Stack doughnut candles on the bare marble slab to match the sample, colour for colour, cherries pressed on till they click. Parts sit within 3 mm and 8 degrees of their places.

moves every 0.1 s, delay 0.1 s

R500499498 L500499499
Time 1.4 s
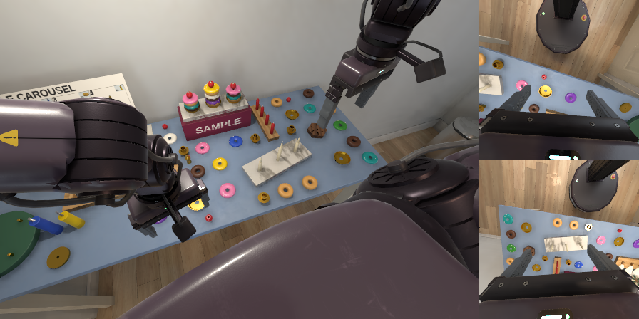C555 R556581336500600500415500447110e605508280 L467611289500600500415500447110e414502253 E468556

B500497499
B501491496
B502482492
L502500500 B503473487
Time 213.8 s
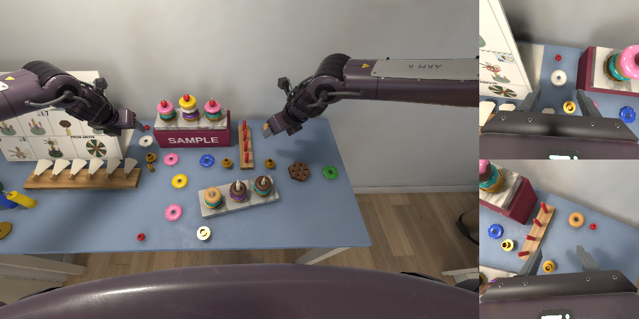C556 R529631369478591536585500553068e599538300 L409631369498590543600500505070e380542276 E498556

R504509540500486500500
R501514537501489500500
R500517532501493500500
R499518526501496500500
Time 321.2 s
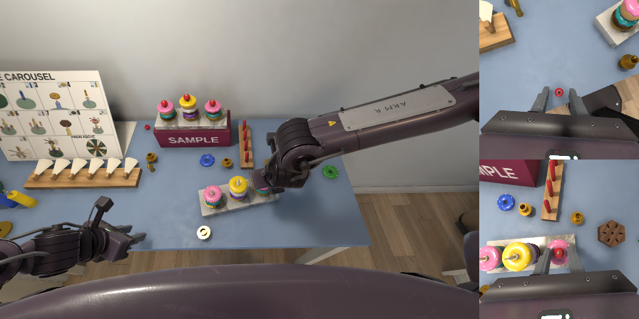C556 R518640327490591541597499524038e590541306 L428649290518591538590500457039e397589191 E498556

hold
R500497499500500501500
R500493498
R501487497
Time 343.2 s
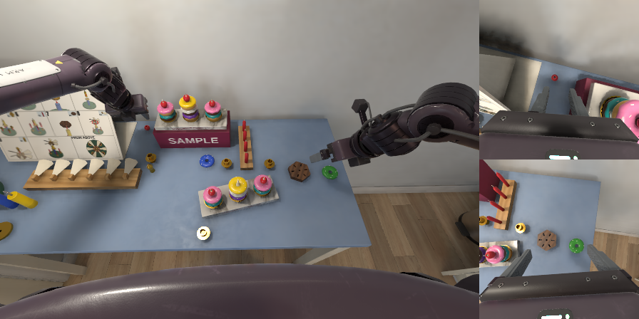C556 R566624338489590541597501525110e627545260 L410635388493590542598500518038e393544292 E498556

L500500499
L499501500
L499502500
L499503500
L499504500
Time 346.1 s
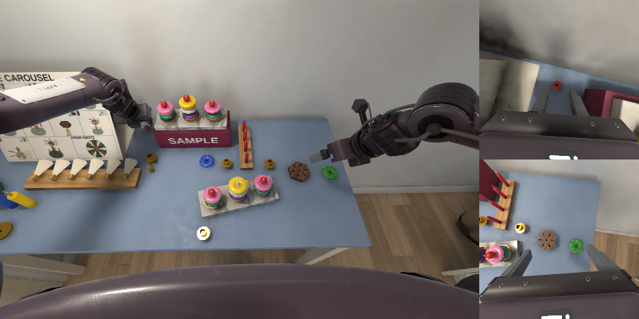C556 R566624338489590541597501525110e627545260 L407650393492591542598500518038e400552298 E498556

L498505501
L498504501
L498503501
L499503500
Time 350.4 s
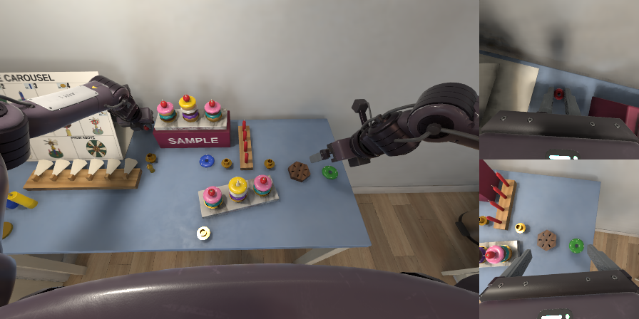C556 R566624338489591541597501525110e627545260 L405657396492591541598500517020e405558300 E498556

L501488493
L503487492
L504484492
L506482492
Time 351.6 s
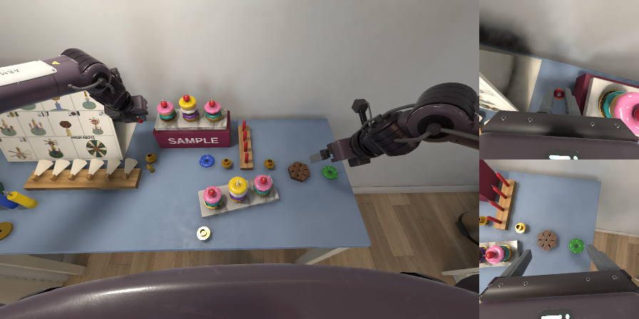C556 R566624338489591541597501525110e627545260 L411633384492591542598500518020e391542290 E498556

L513486465
L513488464
L516488464
L520487464
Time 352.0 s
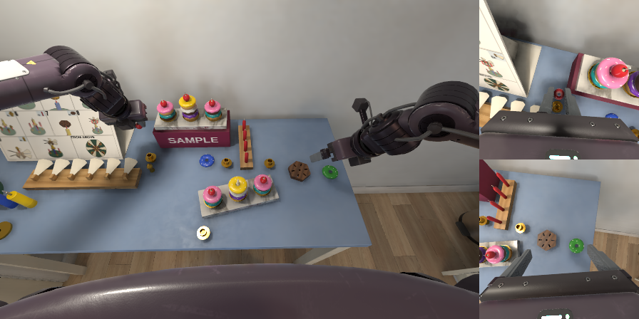C556 R566624338489590541597501525110e627545260 L417626369492591542598500518020e384538281 E498556

L524489465e497493494
L529491466
L533493469499499500500
L535496473
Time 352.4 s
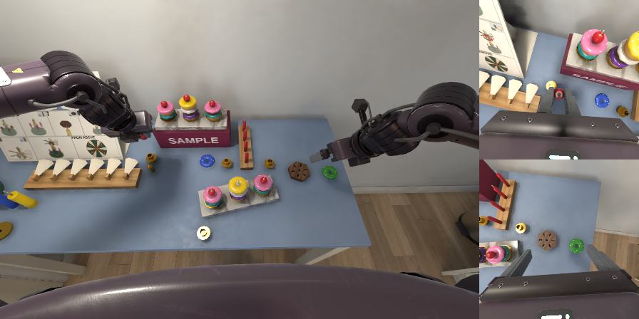C556 R566624338489590541597501525110e627545260 L428622354492590542598500518020e381536277 E498556

L538498478500499500500
L540499481500498500500
L541499483500498500500e529490528
L541500482
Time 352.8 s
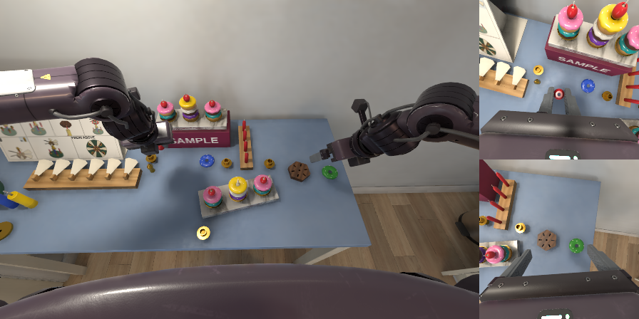C556 R566624338489591541597500525110e627545260 L444621344491591541598500520020e388534285 E498556

L539499482500499500500e533490525
L537499482500498500500e537484523
L534499483e539482519
L533499484500499499500e540481515
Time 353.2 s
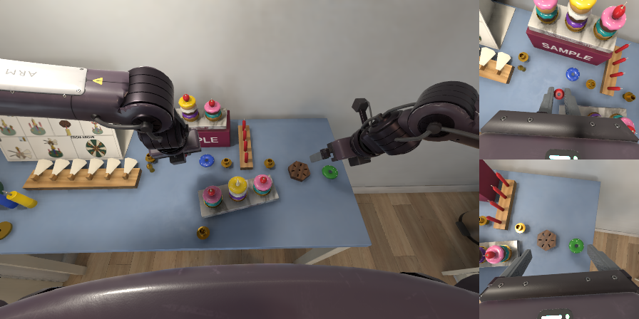C556 R566624338489591541597501525110e627545260 L461620337490591541598500522020e403527296 E498556

L531499485500499499500e537487513
L529500486e536489510
L526502487e536489507
L524502489500499500500e533493506
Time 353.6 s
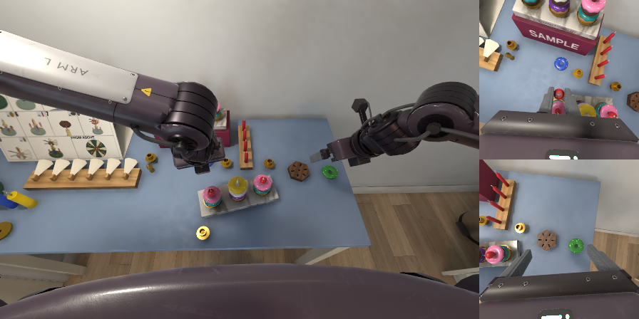C556 R566624338489591541597501525110e627545260 L475620330490591541597500523020e419520301 E498556

L522502490
L521504489
L519504491e526498503
L517504492e527492500
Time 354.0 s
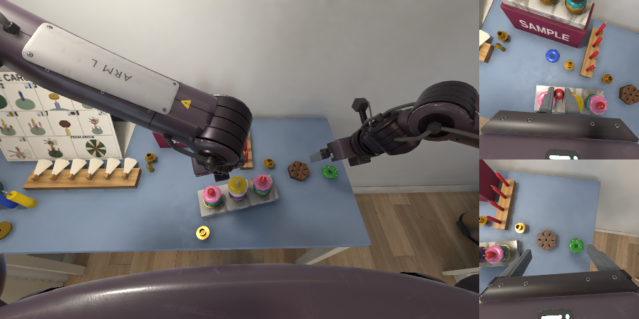C556 R566624338489590541597501525110e627545260 L486622326489591541597500524020e432519304 E498556

L516504493e523496500
L514504494e517502501
L511504495
L508504496
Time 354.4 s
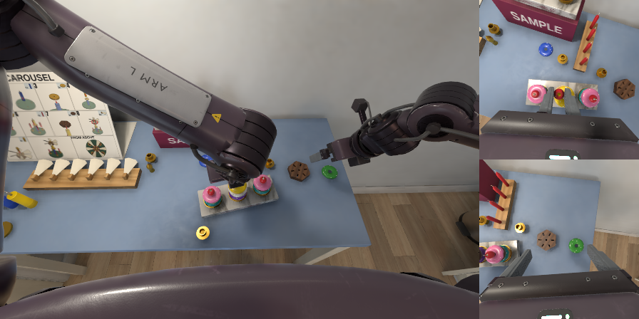C556 R566624338489590541597501525110e627545261 L493624323489590541597500524020e442517304 E498556

L506502497
L505501497
L503500497
L502500497
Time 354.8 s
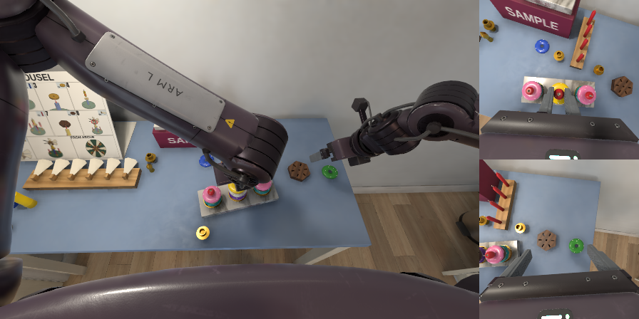C556 R566624338489590541597501525110e627545260 L497625322490591541597500524020e446519304 E498556

hold
hold
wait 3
L498500500
hold
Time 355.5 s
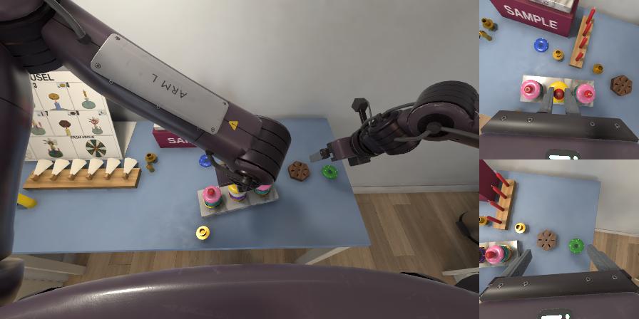C556 R566624338489590541597501525110e627545260 L497625322490591541597500524020e447519304 E498556

hold
hold
hold
L500501499
L500503499
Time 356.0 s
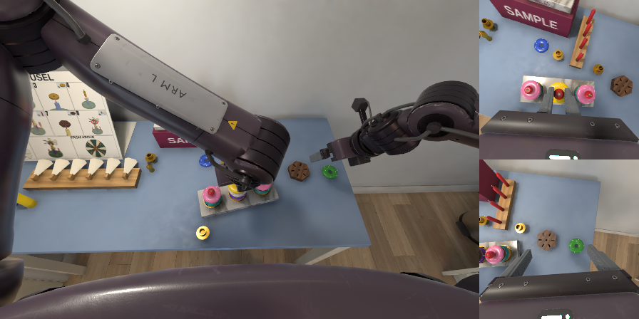C556 R566624338489590541597501525110e627545260 L497626322490591541597500524020e446519304 E498556

L500504499
L500504499
L500504499
L499503499
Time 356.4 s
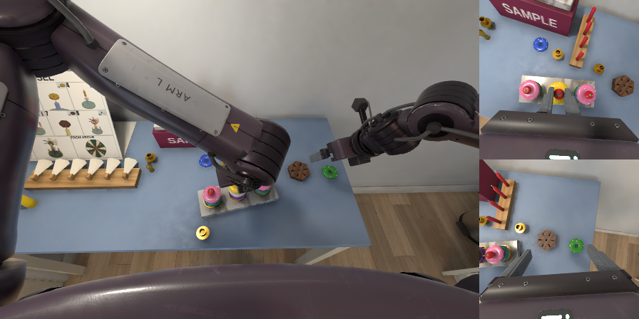C556 R566624338489590541597501525110e627545260 L497628322489591541597500524020e447520305 E498556

L499502499
L499501499
hold
hold
hold
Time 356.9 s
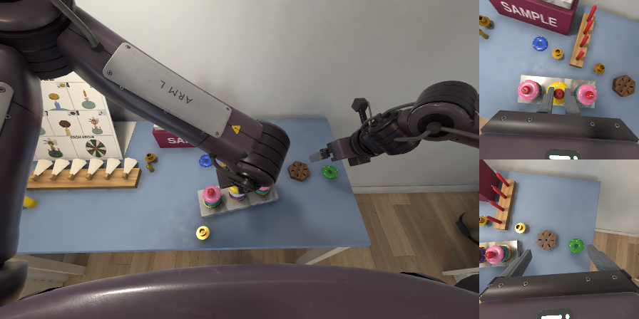C556 R566624338489590541597501525110e627545260 L498629322490591541597500524020e448521305 E498556

L499500499
L499501499
L499501499
L499501499
L499502498
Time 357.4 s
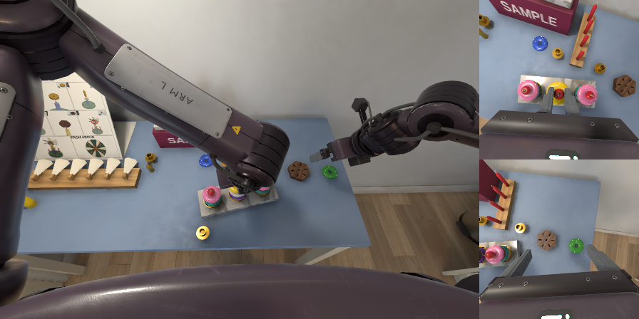C556 R566624338489590541597501525110e627545260 L498629322490591541597500524020e448521305 E498556

L499503498
L499503499
L499504499
L499504499
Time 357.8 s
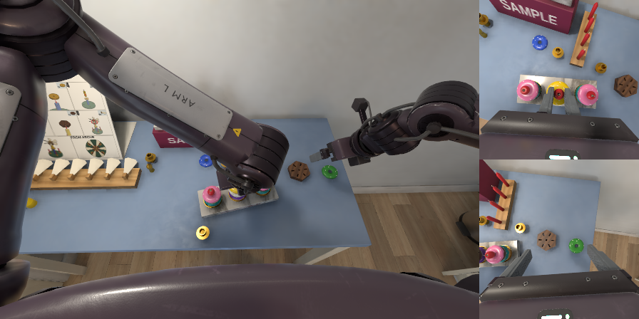C556 R566624338489590541597501525110e627545260 L497631322490591541597500524020e448522306 E498556

L499504499
L499504499
L499503499
hold
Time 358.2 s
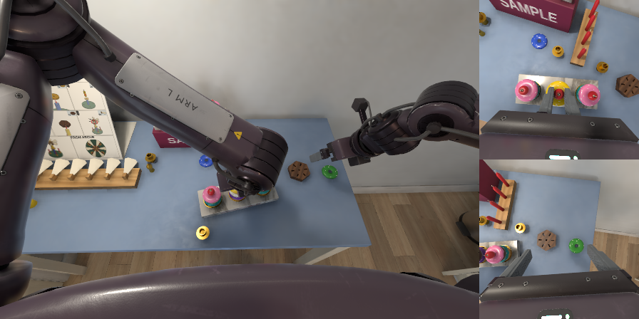C556 R566624338489590541597501525110e627545260 L497633322490591541597500524020e449524306 E498556

L499501499
L499501499
L499501499
L499501499
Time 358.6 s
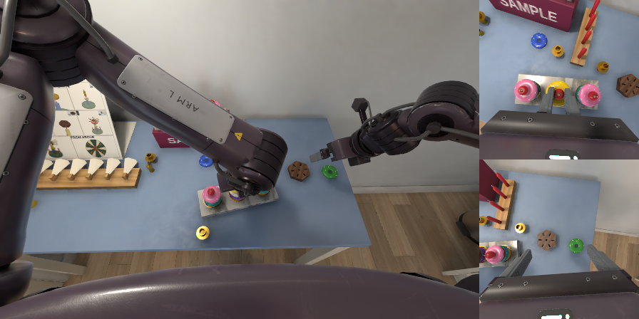C556 R566624338489590541597501525110e627545260 L497633322490591541597500524020e449524306 E498556

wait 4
L499500499
hold
L499499499
hold
L499498498
hold
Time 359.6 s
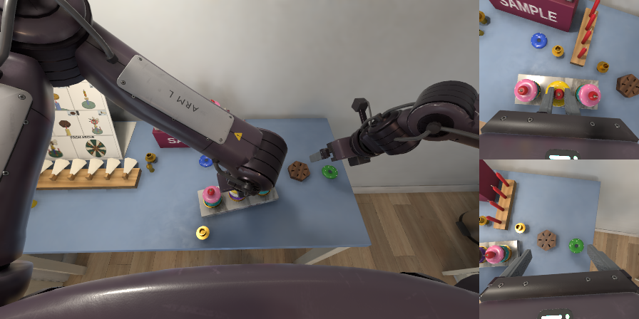C556 R566624338489591541597501525110e627545260 L497633322490591541597500524020e449524306 E498556

hold
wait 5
L499499499
hold
hold
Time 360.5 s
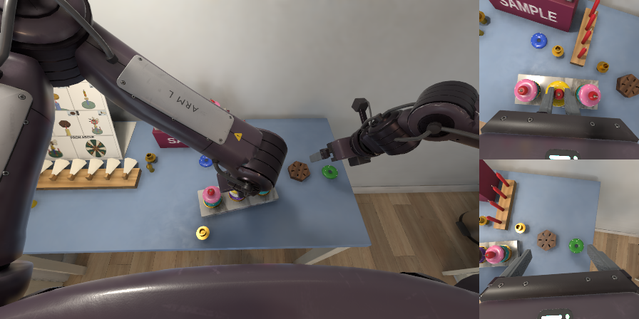C556 R566624338489590541597501525110e627545260 L498633322490591541597500524020e449524306 E498556

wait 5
L499499499500500500518
hold
hold
hold
hold
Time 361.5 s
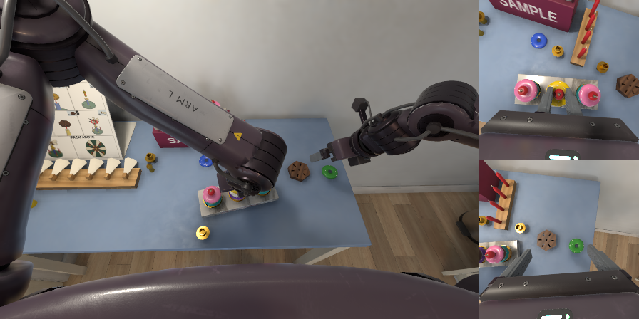C556 R566624338489590541597501525110e627545260 L497633322490591541597500524031e449524306 E498556

hold
hold
L499497498
L500492498
L500487498
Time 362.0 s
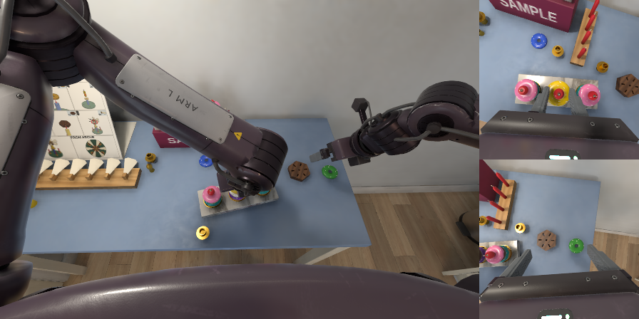C556 R566624338489590541597501525110e627545260 L498633322490591541597500524038e449524306 E498556

L499482497
L498475495
L493472495e491475489
L480475496e483471485
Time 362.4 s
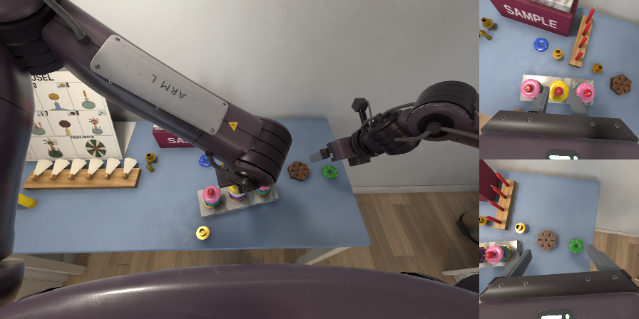C556 R566624338489590541597501525110e627545260 L497624321490591541597500524038e446519305 E498556

L467482497e470479487
L458493497e461491492
L453502497e457501495
L452506497e453508494
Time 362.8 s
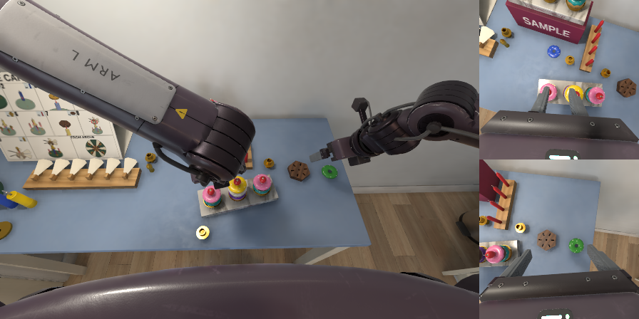C556 R566624338489590541597501525110e627545261 L483618320490590541597500524038e434510299 E498556

L452506498500500500540e452508490
L453505498500499500540
L454504498500499500540
L453504497500500500540e443521474
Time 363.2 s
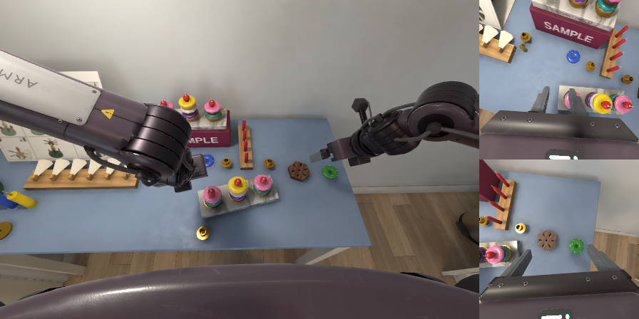C556 R566624338489590541597501525110e627545260 L462621320490591541597500525038e413513294 E498556

L451503498500500500540e436533467
L452504498499500501540e442534460
L455504497500500501538e451534456
L462503497e461533457
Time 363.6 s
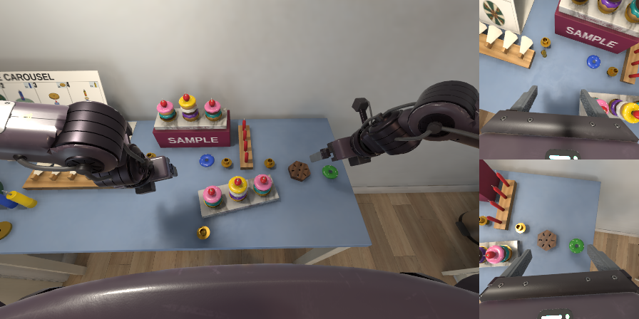C556 R566623338489591541597501525110e627544260 L442622319490591540597500524092e388524280 E498556

L469502497
L476502497
L482501498e487520476
L488501498
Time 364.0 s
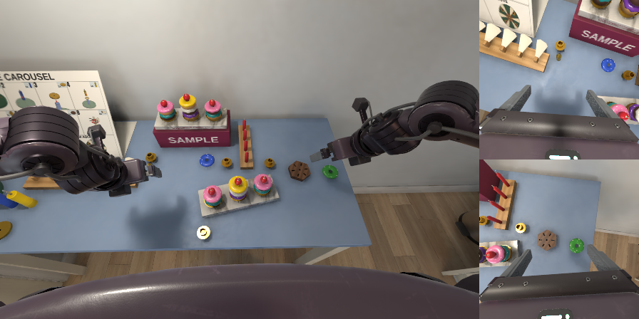C556 R566624338489590541597501525110e627545261 L429623319490591541597500524110e374536262 E498556

L492501498
hold
hold
hold
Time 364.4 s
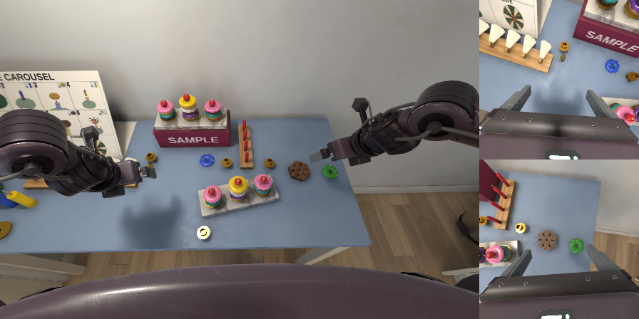C556 R566624338489591541597500525110e627545261 L427624318490591541597500524110e371541257 E498556

L500499499
hold
L501499499
hold
hold
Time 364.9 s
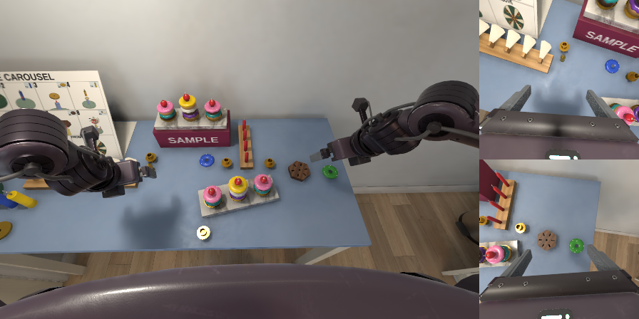C556 R566624338489591541597500525110e627545261 L427624318489591541597500524110e371540257 E498556

hold
hold
hold
hold
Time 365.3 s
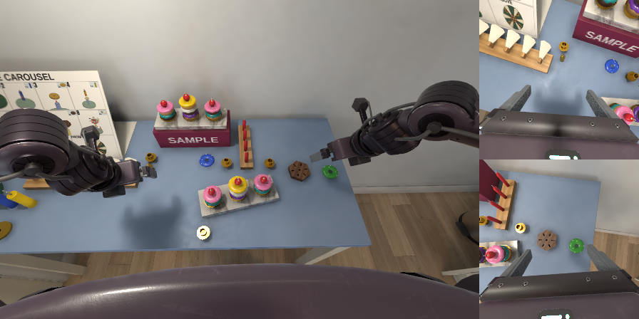C556 R566624338489590541597501525110e627545261 L427624318489591541597500524110e371540257 E498556

hold
hold
hold
hold
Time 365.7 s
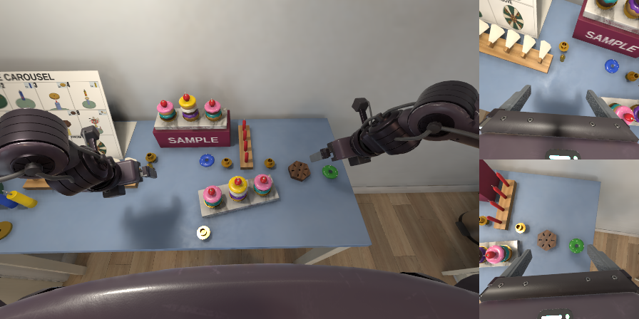C556 R566624338489590541597501525110e627545261 L427624318489591541597500524110e371540257 E498556

done
